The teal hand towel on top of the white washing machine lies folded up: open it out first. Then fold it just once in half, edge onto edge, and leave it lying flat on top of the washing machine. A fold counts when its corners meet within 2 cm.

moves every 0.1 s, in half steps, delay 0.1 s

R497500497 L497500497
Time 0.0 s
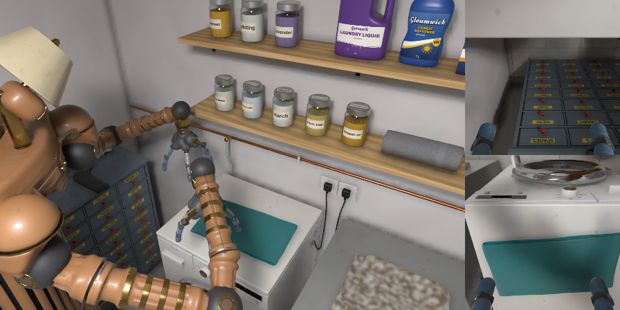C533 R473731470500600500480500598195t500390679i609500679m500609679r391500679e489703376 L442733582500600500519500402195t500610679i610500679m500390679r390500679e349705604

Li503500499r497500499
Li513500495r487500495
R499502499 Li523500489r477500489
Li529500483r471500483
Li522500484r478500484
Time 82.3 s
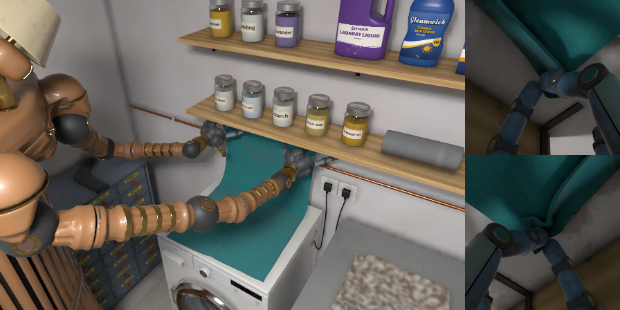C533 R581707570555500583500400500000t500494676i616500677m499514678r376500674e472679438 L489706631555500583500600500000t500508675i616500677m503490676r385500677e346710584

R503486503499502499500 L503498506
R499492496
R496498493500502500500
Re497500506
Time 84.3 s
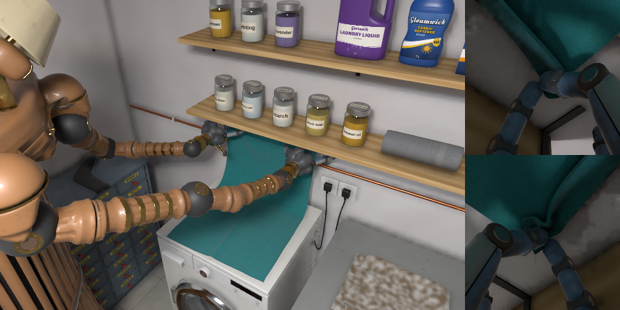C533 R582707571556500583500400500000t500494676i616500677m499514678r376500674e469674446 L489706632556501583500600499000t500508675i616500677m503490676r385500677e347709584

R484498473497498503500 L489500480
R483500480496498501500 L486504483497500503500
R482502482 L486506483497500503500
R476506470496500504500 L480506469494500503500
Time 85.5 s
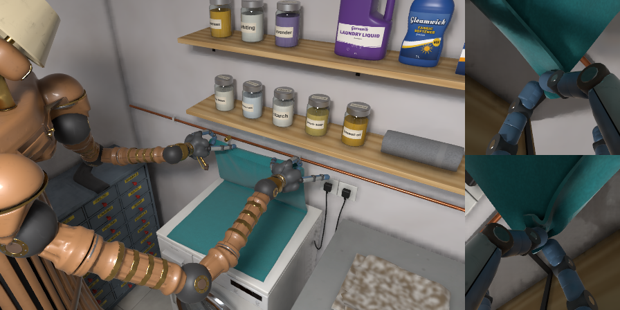C533 R563714540554527580514404523000t500494676i616500677m499514678r376500674e467710398 L471714602554527580485596477000t500509675i616500677m503490676r385500677e335714577

R462560436472498520500 L459558431472498520500e499520476
R462562436470498518500 L458560432470498518500e500522475
R462562436469498520500 L456560431470498518500e500522475
R462562436469498520500 L456560431470498521500e501522473
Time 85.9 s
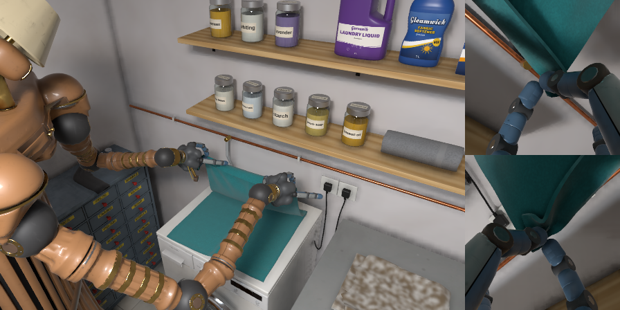C533 R555725527549546574525411539000t500494677i616500677m499514678r376500674e465714388 L462726589549547573475588460000t500509675i616500677m503490676r385500677e332718572

R463562438469498520500 L458560432470498521500e503522472
R462564439469500520500 L458562432469498520500e501524470
R465562442467500521500 L460560438469498520500e503524472
R469558446469498523500 L462556442469498520500e504522470
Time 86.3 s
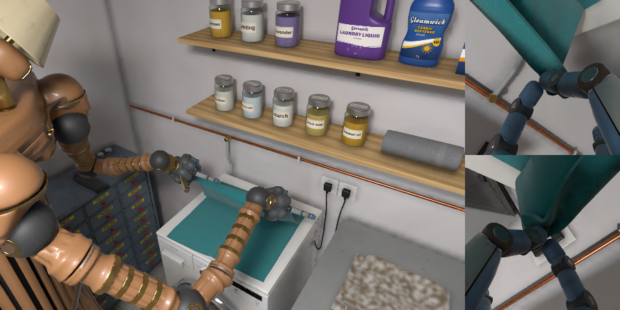C533 R546741511540570559536429560000t500493677i616500677m499513678r376500674e465715383 L451741571539571558462570440000t500509675i616500677m503490676r385500677e331722566

R470558450469498523500 L465556445469498523500e506522469
R470558450467500521500 L468556448469498523500e507522470
R472556452467500521500 L468556448469498520500e504522470
R470556453469500520500 L468554448469498520500e504522470
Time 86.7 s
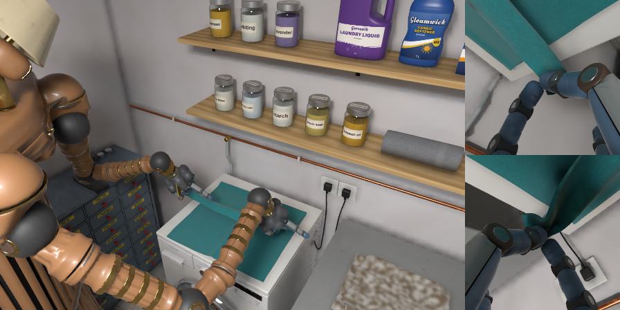C533 R539754499528587541545450574000t500493677i616500677m499513678r376500674e467712382 L443754559527587541454549426000t500509675i616500677m503491676r385500677e330726560

R472556452469498520500 L466554449470498521500e504520470
R470556450467498521500 L465556448470500521500e501516470
R470558448467500521500 L465558445470498521500e500516472
R469560446470500521500 L465556442469498520500e499514473
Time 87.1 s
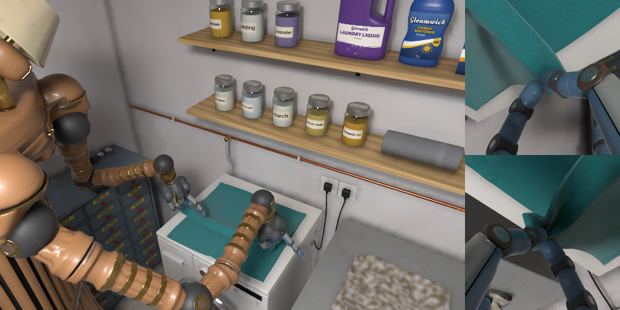C533 R532767488513597520550476583000t500493677i616500677m499513677r376500674e470709385 L436767547513597520449524417000t500509675i616500677m503491675r385500677e329730553

R473550450475500517500 L469546449475500517500
R477534463482500510500 L475534460483500511500
R486518477489500506500 L483520475490498507500
hold
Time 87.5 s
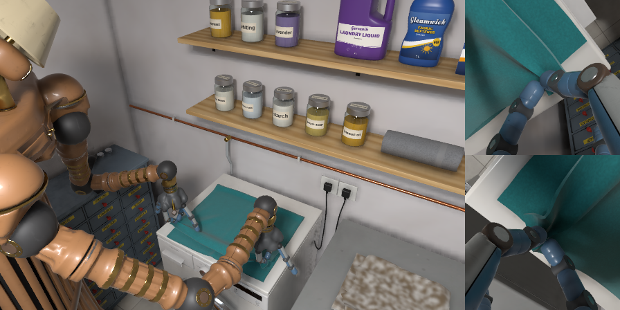C533 R526778478502600502552497586000t500493677i616500677m499512677r376500674e470708387 L429777535501600502448502415000t500510676i616500677m503491675r385500677e328731549

hold
R499502499
hold
L497502500
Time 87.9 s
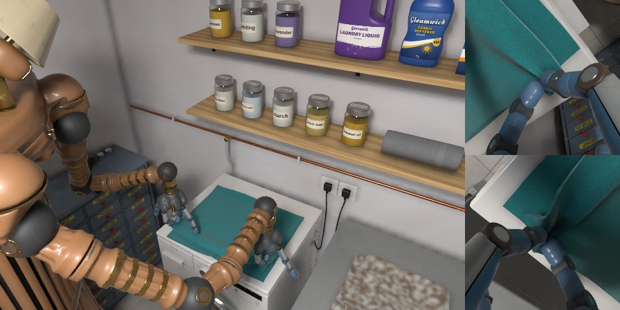C533 R525779477500600500552500586000t500493677i616500677m499512677r376500674e470708387 L428778534499600500449500414000t500510676i616500677m503491675r385500677e328732548

R497502497
L497502500
hold
hold
hold
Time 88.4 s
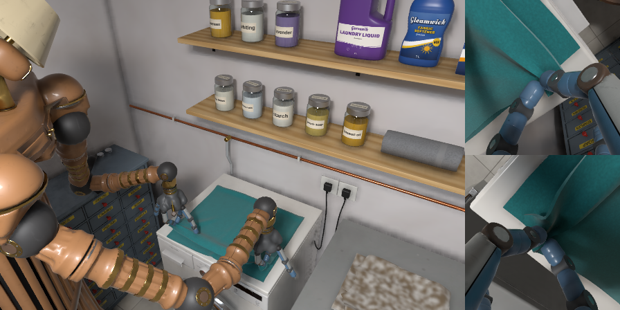C533 R525779476500600500552500586000t500493677i616500677m499512677r376500674e470708387 L428778534499600500449500414000t500510676i616500677m503491675r385500677e328732548

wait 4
R497504497500498500500 L493506487
R496508499 L489510477500500497500
R496506499 L492506483
hold
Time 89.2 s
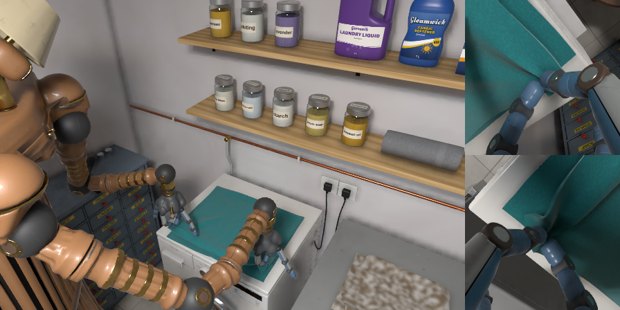C533 R525780476500600500551500586000t500493677i616500677m499512677r376500674e470708387 L427779532500600500449500414000t500509676i616500677m503492675r385500677e326731548

hold
Lm498519486
hold
Lt500505504i530500480m497493506r469500480
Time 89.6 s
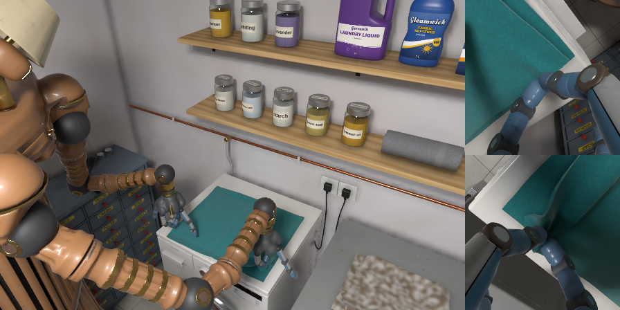C533 R525780476500600500551500586000t500493677i616500677m499512677r376500674e470709387 L427779532500600500449500414000t500508675i616500677m503495673r385500677e326731548

Lt500503504m497495506
Lt500501503m497497504
Lt500497501m499502501
Rt500515489i503500498m501475483r496500498 Lt500507500m500492500
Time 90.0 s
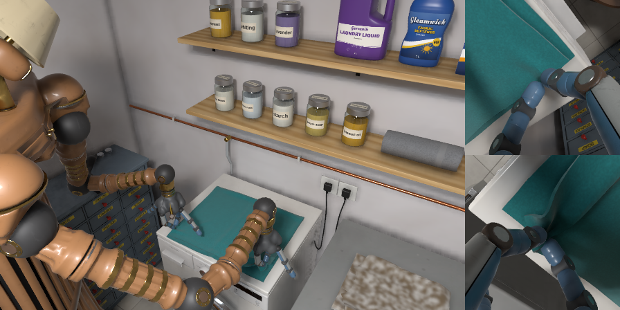C533 R525780476500600500551500586000t500493677i616500677m499512677r376500674e470709387 L427779532500600500449500414001t500511679i644500659m500490679r355500658e326731548

Rt500501495i514500492m501491492r487500491 Lt500514500m500486500
Rt500484501i522500487m501510500r481500486 Lt500517500m500481500
Rt500480502i521500487m501518502r487500490 Lt500513500m500485501
Rt500480503i515500489m501520504r492500493
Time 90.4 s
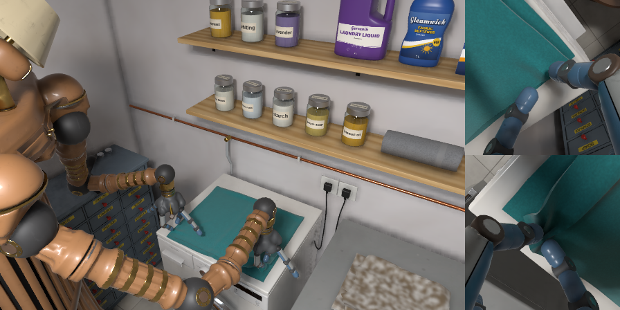C533 R525780476500600500551500586013t500483677i633500668m499515675r362500664e470709387 L427779532500600500449500414030t500525679i645500658m500476678r354500658e326731548

Rt500491501i510500492m501511502r494500495
Rt500498500
Rt500501500
hold
Rm500499500
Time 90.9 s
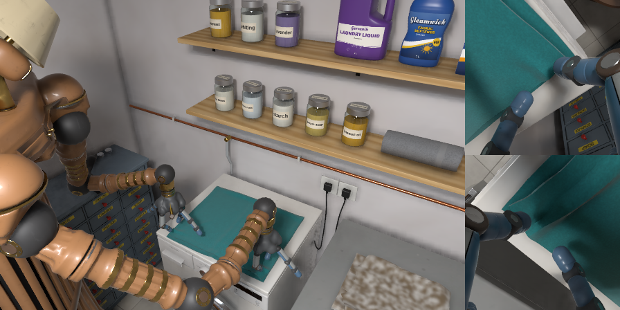C533 R525780476500600500551500586041t500470679i646500657m500530678r354500658e470709387 L427779532500600500449500414040t500530679i645500658m500470679r354500658e326731548

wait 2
R486508508 L504508507500498500500
R477518517 L511518514
R483526514 L508526508
R493530504 L501528501500500500500e499498504
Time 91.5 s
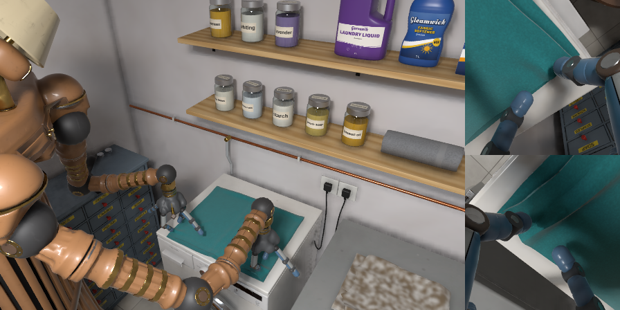C533 R522781479500600500551500586040t500470679i646500657m500529678r354500658e469710389 L428781533500600500449500414040t500530679i645500658m500470679r354500658e327732547

R496528499 L499528499e496496507
R497522497 L497524497
R500514497 L497514497
hold
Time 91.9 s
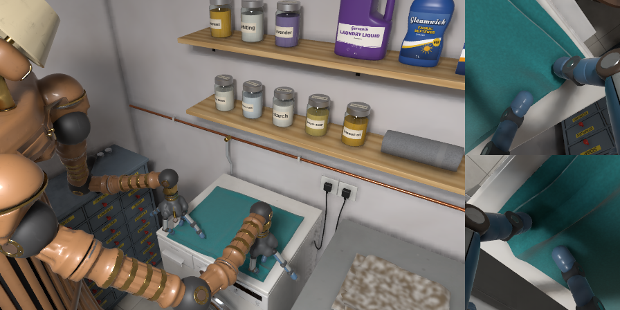C533 R521787479500600500551500586040t500470679i646500657m500529678r354500658e467711390 L428787534500600500449500414040t500530679i645500658m500470679r354500658e326731548

hold
R497502497t500496501m499504501 Lt500503501m500497500
Rt500490501m499510501 L499502496t500505501m500495500
R497504494t500489501m499511501 Lm500495500
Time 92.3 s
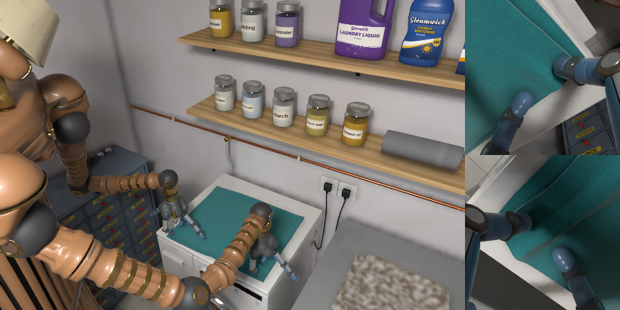C533 R521788479500600500551500586041t500469679i646500657m500530678r354500658e467711390 L428788534500600500450500414042t500531679i645500658m500470678r354500658e326731548

Rt500490501m499510501 Lt500505500m500495500
R497502494t500493501m500508501 L497502497
R497502494m500506501 L497502497m500496501
R497502494t500501499i499500501m500498499 L499502496t500498500i500500501m500501500r501500500
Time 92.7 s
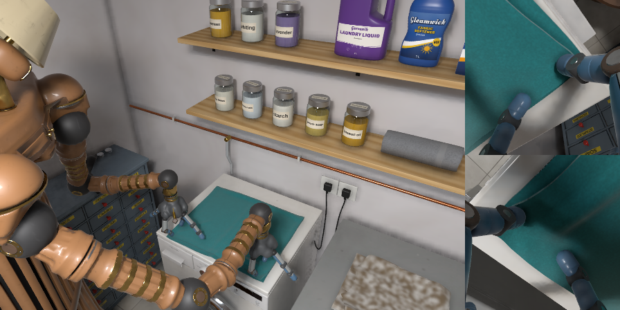C533 R521788478500600500551500586059t500461679i646500657m500539678r354500658e467712389 L428788533500600500449500414049t500535678i645500658m500466678r354500658e326731548

R497502494t500508497i497500503m500488496r503500503 Lt500493498i497500503m500509497r503500503
R497504494t500515495i494500506m500478492r506500505 L497500497t500488495i492500506m500517493r507500506
R497502494t500519492i491500508m500473487r508500507 L496500496t500488494i492500506m500518492r508500506
Rt500511496i490500508m500484493r508500506 Lt500494498i492500506m500508497r510500508
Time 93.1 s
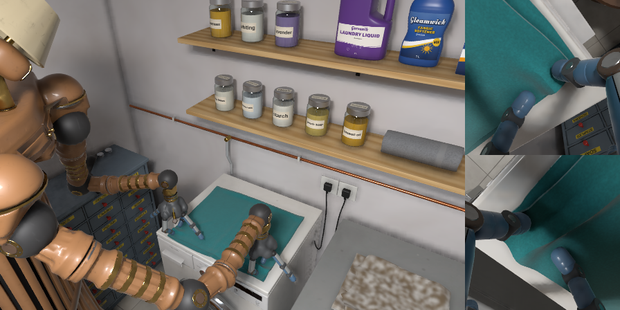C533 R521788478500600500551500586032t500472674i642500661m500524673r358500661e467712389 L428788533500600500449500414028t500525675i640500662m500478673r359500662e326731548

Rt500502501i491500507m500498501r508500506 Lt500511505i506500495m500486507r495500496
Rt500483508i507500494m500523511r492500493 Li508500494m500483508r491500493
Ri512500490m500523510 Li508500494
Rt500487504 Lt500504502m500494502r495500495
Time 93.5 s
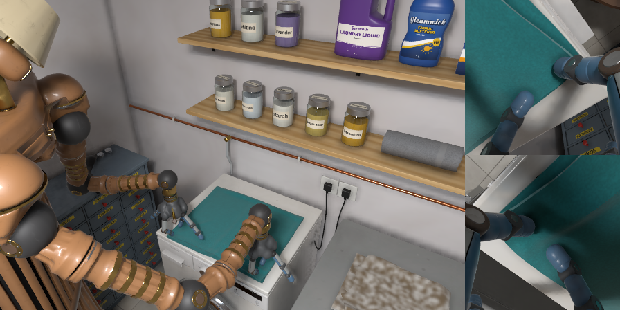C533 R521788478500600500551500586026t500475675i635500667m500520673r363500665e467712388 L428788533500600500449500414039t500530677i642500660m500472677r361500663e326731548

Rt500493502i505500496m500509503 Li501500499m500495502r496500496
Rt500494500i502500498m500506502 Lt500503501r495500496
Rm500506502 Lm500495502r495500496
R497492497 L499492499r496500496
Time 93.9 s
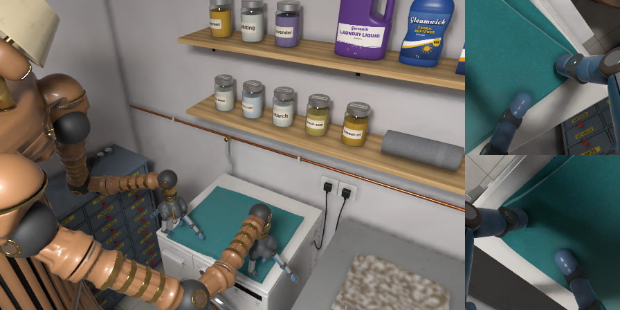C533 R521788478500600500551500586051t500464678i645500659m500535678r354500658e467712388 L428787533500600500449500414046t500533679i646500658m500468678r358500661e326731548

R497472497t500497501m501506502 L499472499
R500452500 L500452500m500498500r498500498
R501436504t500501501m500499500 L501436504t500499500m500501499r496500496e521504507
R501444504t500502500m500497499 L501446504m500502499e521498521
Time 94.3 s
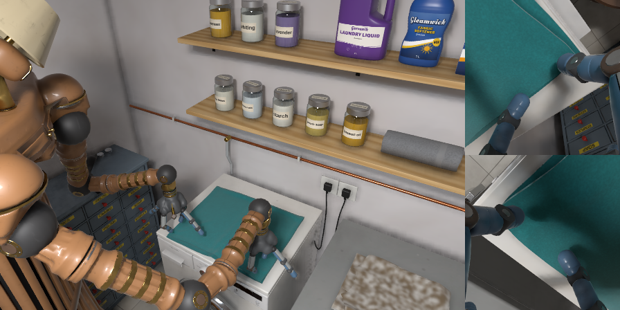C533 R521780478500600500551499586061t500460678i646500658m500541680r354500658e468711387 L428779533500600500449500414052t500535679i646500657m500464680r357500660e327732547

R501474501 L500476500e513496516
Rt500501500 Lt500499500
Rt500501500 L499502499m500501500
hold
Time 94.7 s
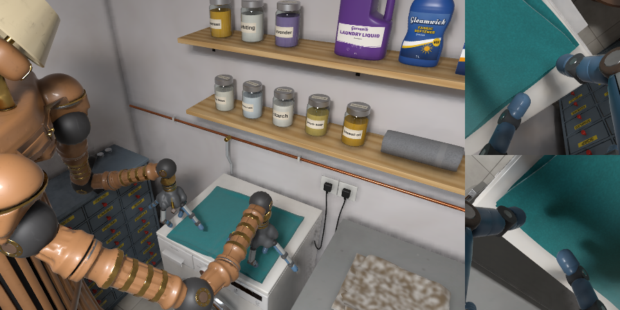C533 R521774478500600500551500586056t500462679i646500658m500538679r354500658e470709388 L428774534500600500449500414049t500534679i646500657m500465679r357500660e329731550

R500486497 L496486501e504494516
R506462494 L490462504e507478544
R514436489 L483438508e508460571
R521418482 L475420514e507444589
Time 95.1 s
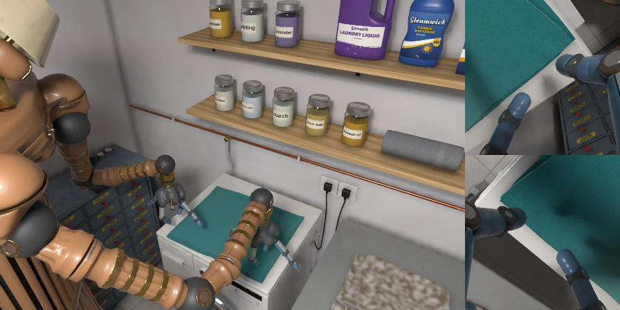C533 R522768478500600500551500586056t500463679i646500658m500538679r354500658e471708387 L427768535500600500450500414048t500534679i646500657m500466679r357500660e330729555

R528410477e533458487 L470410518e504428598
R533408476e535452490 L467412521e501420595
R525430480 L477440514499500501500e503446559
R510470490 L490478504e504482521
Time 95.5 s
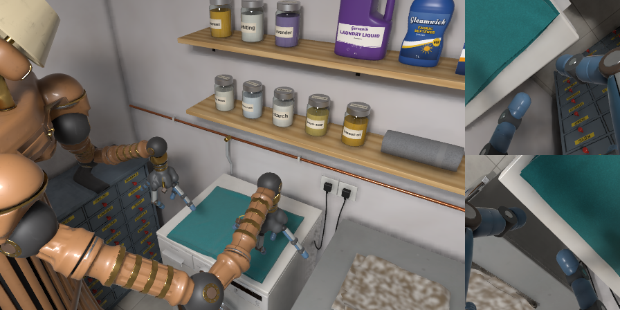C533 R529748473501600500551499586056t500463679i646500658m500538679r354500658e477699384 L421749539501600500450501414048t500534679i646500657m500466679r357500660e330713575

R501496496
L499502499
hold
R497500497
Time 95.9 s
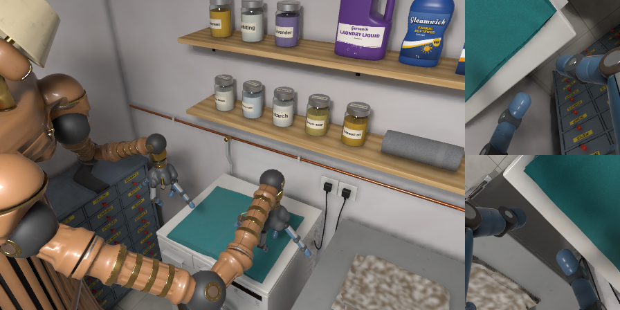C533 R530746473500600500551500586056t500463679i646500658m500538679r354500658e478697384 L421748539500600500449500414048t500534679i646500657m500466679r357500660e330711578

hold
hold
hold
hold
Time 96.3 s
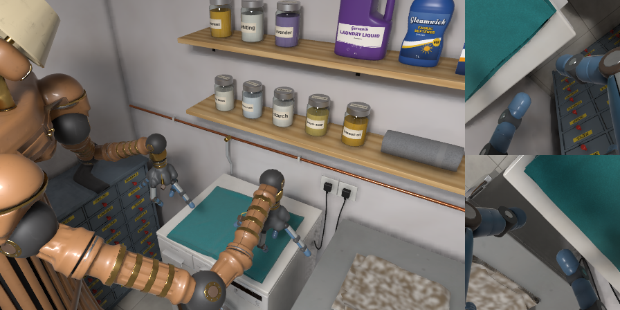C533 R530746473500600500551500586056t500463679i646500658m500538679r354500658e479697384 L421748539500600500450500414048t500534679i646500657m500466679r357500660e330711578

hold
hold
hold
hold
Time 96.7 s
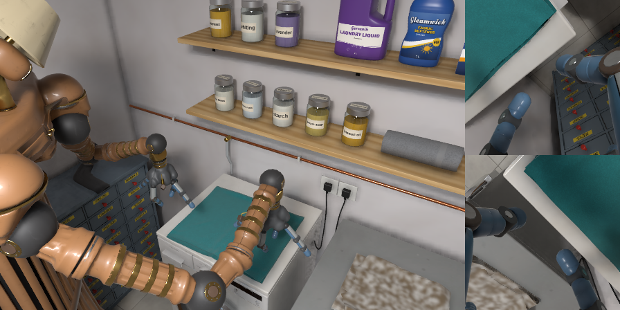C533 R530746473500600500551500586056t500463679i646500658m500538679r354500658e479697384 L421748539500600500450500414048t500534679i646500657m500466679r357500660e330711578

done
